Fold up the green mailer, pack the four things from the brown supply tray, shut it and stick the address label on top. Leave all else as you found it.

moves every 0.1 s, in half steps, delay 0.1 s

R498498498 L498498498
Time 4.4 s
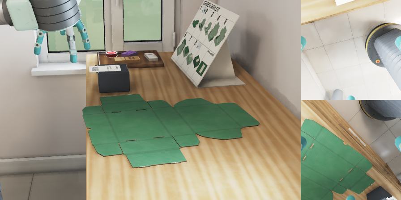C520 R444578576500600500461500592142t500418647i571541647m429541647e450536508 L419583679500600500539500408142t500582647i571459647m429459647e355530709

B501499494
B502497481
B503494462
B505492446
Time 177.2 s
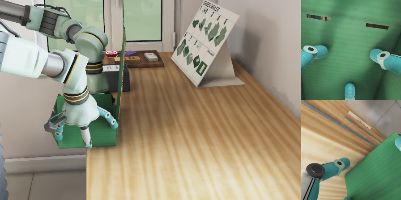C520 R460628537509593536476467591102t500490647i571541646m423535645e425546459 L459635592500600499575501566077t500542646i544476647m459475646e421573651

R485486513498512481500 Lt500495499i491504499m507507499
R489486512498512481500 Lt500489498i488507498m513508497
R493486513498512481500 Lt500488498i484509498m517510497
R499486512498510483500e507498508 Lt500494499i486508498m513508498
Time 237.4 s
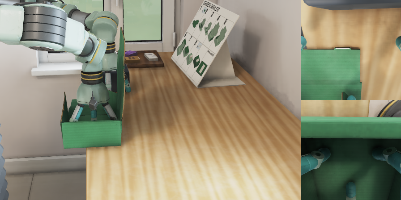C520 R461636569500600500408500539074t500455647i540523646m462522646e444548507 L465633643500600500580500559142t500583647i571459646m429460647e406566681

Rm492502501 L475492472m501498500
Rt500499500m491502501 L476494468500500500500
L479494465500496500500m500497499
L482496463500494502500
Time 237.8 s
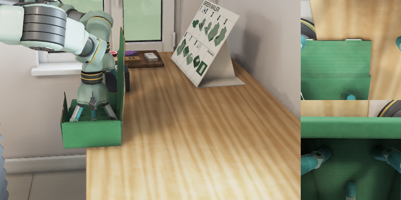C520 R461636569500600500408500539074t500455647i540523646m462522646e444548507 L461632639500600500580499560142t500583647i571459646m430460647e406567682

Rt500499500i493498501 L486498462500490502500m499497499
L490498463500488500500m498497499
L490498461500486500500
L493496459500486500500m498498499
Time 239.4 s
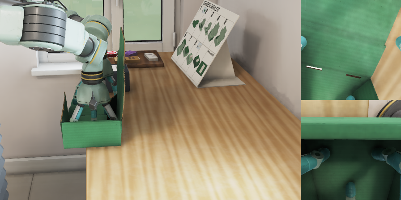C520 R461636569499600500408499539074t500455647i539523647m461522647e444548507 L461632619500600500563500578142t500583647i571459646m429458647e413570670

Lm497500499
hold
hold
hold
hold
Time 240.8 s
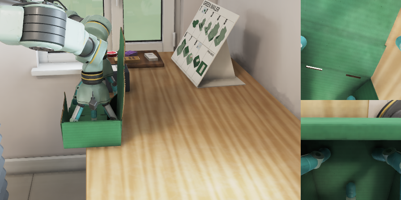C520 R461636569500600500408500540074t500455647i539523647m461523646e444548507 L461632619500600500563500578142t500583647i571459646m429459646e413570670

Lm499500500
hold
Lm499500501
Rm492504501
Ri494496500
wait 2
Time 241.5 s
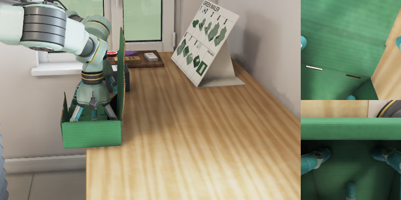C520 R461636569499600500408499540074t500455647i539523646m460523646e444548507 L461632619500600500563500578142t500583647i571459646m429459647e413570670

Ri494496501 Lm500499499
Rm492503502
hold
hold
hold
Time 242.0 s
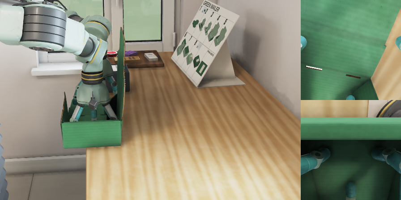C520 R461636569499600500408499540074t500455647i539523647m461522647e444548507 L461632619500600500563500578142t500583647i571459646m430459647e413570670

hold
Lm498500500
Ri495496500m493504501
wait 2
Lm499501499
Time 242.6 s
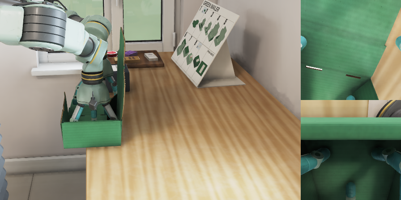C520 R461636569499600501408499540074t500455647i539523647m461522647e444548507 L461632619500600500563500578142t500583647i571459646m429459647e413570670

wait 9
Rm493504501 Lm499500500
hold
hold
hold
hold
hold
hold
Rm494504501
hold
hold
hold
hold
hold
hold
L497500512500502500500
Rt500499501 L495500523500506500500
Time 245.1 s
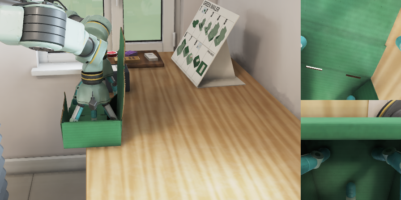C520 R461636569499600500408499540074t500455647i539523646m461523647e444548507 L461632619500600500563500578142t500583647i571459646m429459646e413570670

Ri494496501 L489498541500512500500m499500500
L484498552500516500500
L482494564500520500500
Rm494503501 L479488567500522500500
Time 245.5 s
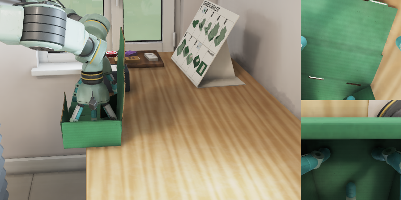C520 R461636569500600500408500540074t500455647i539523647m461523647e444548507 L459632625500600500568500573142t500583647i571459646m428459646e411570674

Rt500499500 L475480568500522500500m501500500
L469472565500522500500
L459464555500516500500
L448456542
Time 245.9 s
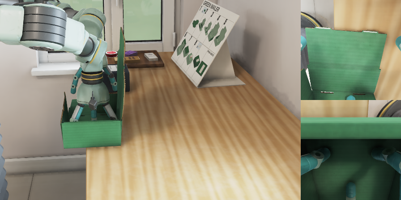C520 R461636569499600500408499540074t500455647i539523647m461523647e444548507 L454629637500600500577500564142t500583647i571459646m429459647e404566684

L438452531
L431454524
L423462514502498502500
L419472505500496502500
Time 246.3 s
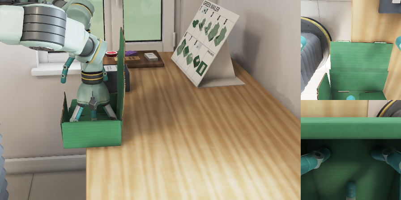C520 R461636569499600500408499540074t500455647i539522647m461523647e444548507 L444621642501600500578499562142t500583647i571459646m429459647e397561692

Rm495503501 L416482498500492502500
Ri494496500 L417494496500492502500
L426512494500490500500
L438532493498492500500
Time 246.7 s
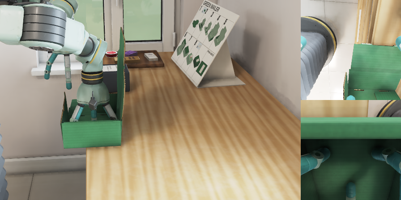C520 R461636569499600500408499540074t500455647i539522647m461523646e444548507 L430619642500600500576500565142t500583647i571459646m429459647e389560698

L457556491495492497500
L473572492493492494500
L485570495493494494500
L492556498493496494500
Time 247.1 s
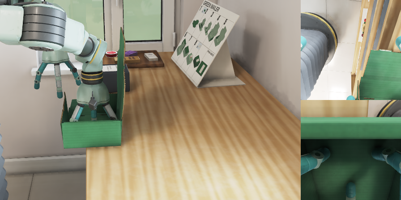C520 R461636569500600500408499540074t500455647i539522647m461522646e444548507 L423628641503600498572500569142t500583647i571459646m429459647e384566700

L496534499
hold
hold
Ri494497500
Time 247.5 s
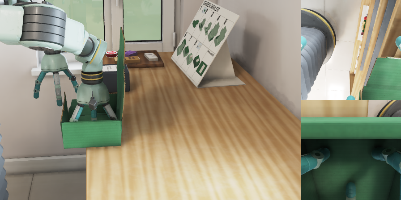C520 R461636569500600500408500540074t500455647i539522647m461522646e444548507 L422634641505600495572500570142t500583647i571459646m429459647e380570701

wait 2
L506498499
L515498499
L525498499
L531500499502502500500
L537498500503504503500
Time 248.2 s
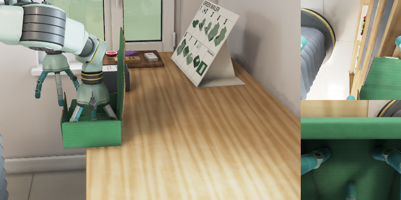C520 R461636569500600500408500540074t500455647i539522646m461523646e444548507 L424634641505600495572500570142t500583647i571459646m429459647e381570700

L539496500503508503500
L539494498503508503500
L537494498503510503500
Rt500500499 L540494496505508503500
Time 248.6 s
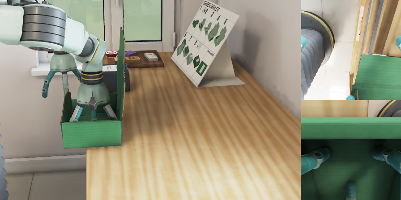C520 R461636569500600500408500540074t500455647i539523646m461523646e444548507 L430634641503600496574500567142t500583647i571459646m430459647e385570698

L540496495505510503500m499501500
Ri494497501m496503502 L539496492503510503500
Rt500500501 L538496488503510503500
Rt500500501 L534496485503510503500
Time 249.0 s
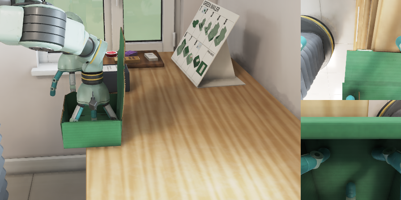C520 R461636569499600501408499540074t500455646i540522646m461522646e444548507 L437633641501600499578500563142t500583647i571459646m430458647e391569694

Ri493497501 L534494483504510501500m498502500
L531496480502510500500
L531494478500510500500
Rm495503501 L530494476500510500500
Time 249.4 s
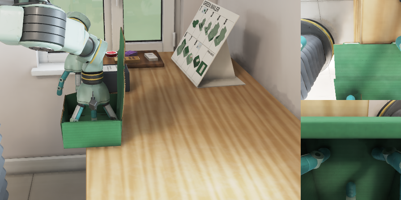C520 R461636569499600501408499540074t500455647i540522647m461522647e444548507 L442633638500600500582500558142t500583647i571459646m430459647e397568690

L528494473500510500500
L525496471500510500500m497500499
Rm494504501 L521496468500510500500
Ri492497500 L516496465500510500500
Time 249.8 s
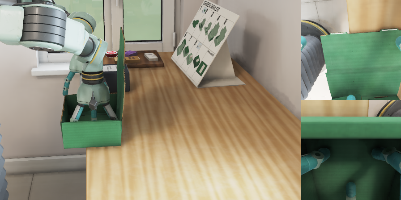C520 R461636569499600500408499540074t500455647i540522647m461522647e444548507 L447632634500600500585500553142t500583647i571459646m430460647e401567686

L513496462500512500500
L509496461500512500500m498499499
L506496462500512500500
L502496462500512500500m498498498
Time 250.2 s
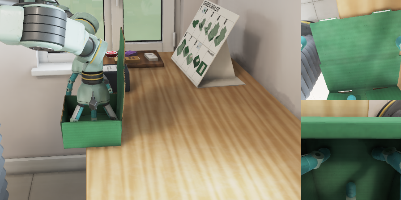C520 R461636569499600500408499540074t500455647i539523647m461523647e444548507 L450632628500600500588500547142t500583647i571459646m429461647e406567682

Rt500499500 L500498461500512500500
L496498462500514500500m497497498
L493500466500514500500
L492500470500512500500
